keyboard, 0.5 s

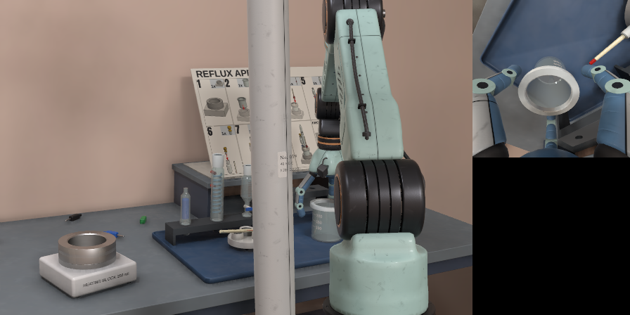R 224 449 1516, 0 100 0, -68 0 74, 105, tips 0 -60 146, 52 30 146, -53 30 147. Base. Camera 1403, 1 21 98, 100 -3 0

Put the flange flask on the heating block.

> x18 thumb 0 3 0 index -7 -4 0 middle 6 -4 0
